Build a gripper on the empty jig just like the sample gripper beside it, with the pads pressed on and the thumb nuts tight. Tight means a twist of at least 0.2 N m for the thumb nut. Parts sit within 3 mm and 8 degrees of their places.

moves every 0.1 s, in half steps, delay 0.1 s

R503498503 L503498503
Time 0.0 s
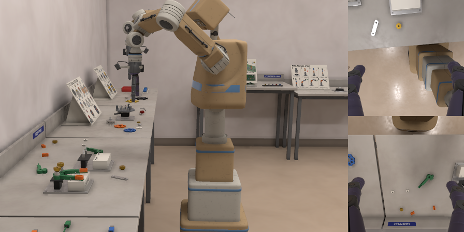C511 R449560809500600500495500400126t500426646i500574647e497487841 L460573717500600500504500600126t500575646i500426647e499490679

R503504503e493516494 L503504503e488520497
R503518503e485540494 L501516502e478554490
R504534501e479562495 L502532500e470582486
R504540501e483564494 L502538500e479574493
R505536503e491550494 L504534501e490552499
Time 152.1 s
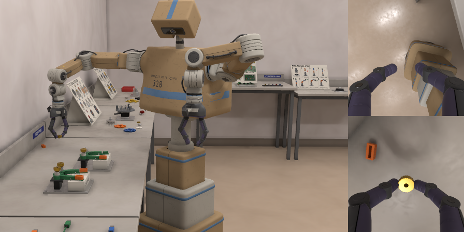C511 R358637800499600501564500577020t500482646i500518646e387543839 L519605650500600500410500543027t500522646i500478646e570519653

R568478398500418498500e480476427
R568478398498418500500
R568478398499418498500
R566476395500416498500
R566478395500416500500
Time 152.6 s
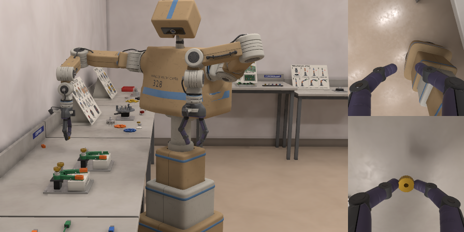C511 R375632773499600500496500600020t500482646i500518646e382539820 L519605650500600500410500543027t500522646i500478646e570519653

R568478398498418500500
R569478394499414498500
R566478395500416498500
R566478397500418500500e537478388
R561482406498424500500e542478401
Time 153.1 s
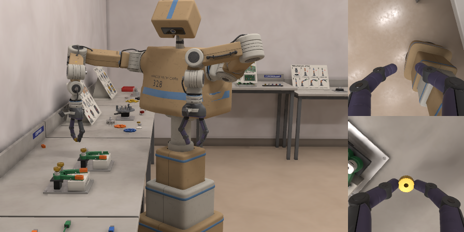C511 R392627746500600501428499569020t500482646i500518646e385534793 L519605650500600500410500543027t500522646i500478646e570519653

R554488419498432500500
R537498443498452500500
R523504465498470500500
R512508485498486500500
R502506499
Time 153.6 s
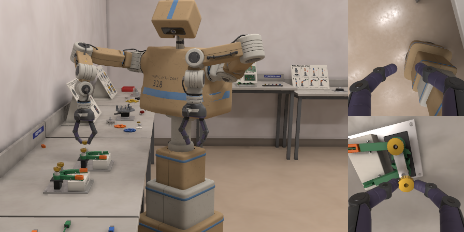C511 R404626726500600501403500523020t500482646i500518646e395532773 L519605650500600500410500543027t500522646i500478646e570519653

R499504504
hold
hold
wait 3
R499498506
hold
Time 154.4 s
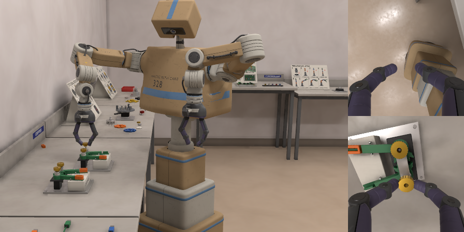C511 R404627726500600500403500523020t500482646i500518646e395532774 L519605650500600500410500543027t500522646i500478646e570519653

hold
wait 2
R503500505
R503502505
R503504505
R501504502
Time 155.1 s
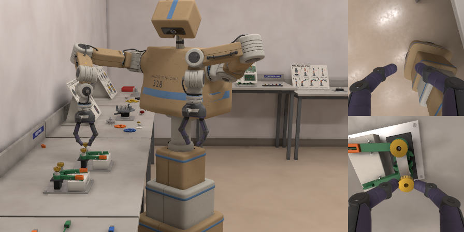C511 R404627727500600500403500523020t500482646i500518646e394533774 L519605650500600500410500543027t500522646i500478646e570519653

R501504502500498500500
R500502502
R500504502500500500500
hold
hold
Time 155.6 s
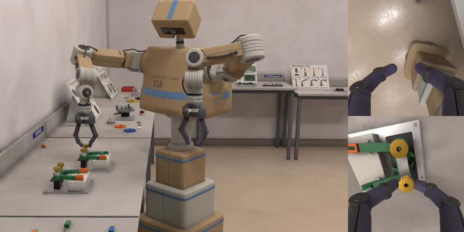C511 R404629727500600500402500522020t500482646i500518646e395534773 L519605650500600500410500543027t500522646i500478646e570519653

R501500504
hold
hold
R500498502500522500500
R501498502500548500500t500511496
R501500502500578500500
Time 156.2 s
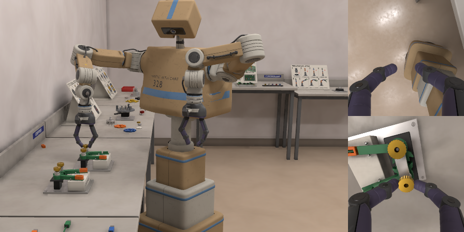C511 R404629727500600500405500532020t500482646i500518646e394534773 L519605650500600500410500543027t500522646i500478646e570519653

R500500502500598500500i500485495
R500500502500610500500e498508500
R500500502500612500500
R500498502500614502500e503500495
R499500504500614502500
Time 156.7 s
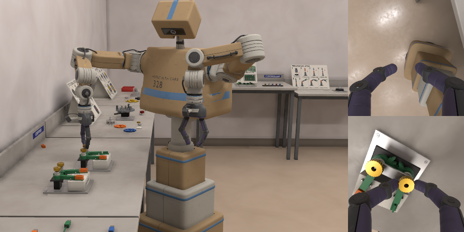C511 R404629726500600500465500594020t500482646i500519646e394537774 L519605650500600500410500543027t500522646i500478646e570519653

R499500504500614500500e503500497
R499500504500614500500e500498498
R499498504500612500500e503496497
R499498504500614500500e503498497
R499500504500612500500
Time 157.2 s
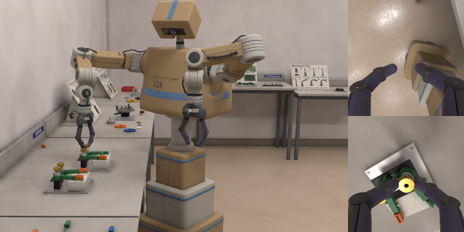C511 R404629726500600500561500579020t500482646i500519646e394537774 L519605650500600500410500543027t500522646i500478646e570519653

R499500504500610500500e503504495
R499500504500612500500
R499500504500612500500e503500497
R501500504500614500500
R501498504500610500500e505500497
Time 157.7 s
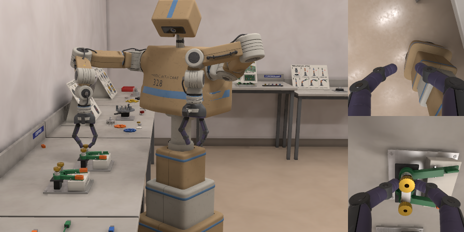C511 R404629726500600500600500491020t500483645i500519646e394537774 L519605650500600500410500543027t500522646i500478646e569518653

R501498504500612500500
R501498504500612500500e505496495
R501500504500612500500
R501498504500612500500e500500498
R501500504500612500500e500500498
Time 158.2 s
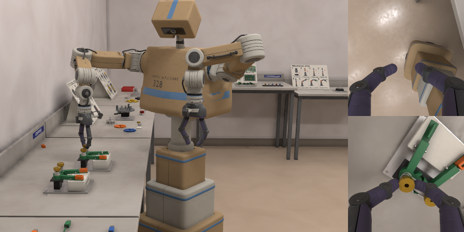C511 R404629727500600500537500407020t500483645i500519646e393537774 L519605650500600500410500543027t500522646i500478646e570519653

R501500502500610500500e501496496
R501498502500612500500e501500496
R501498502500608500500
R501500502500592500500
R499500504500566500500t500507497i500488496
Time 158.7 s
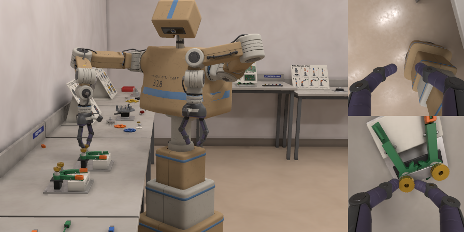C511 R404629727500600501452501412020t500482645i500519646e394537774 L519605650500600500410500543027t500522646i500478646e570518653

R499498504500536500500t500502499i500496499
Rt500499500i500501500
R501498502t500497500i500503500
R501498502498494500500t500497500i500504500
R501496502498476500500
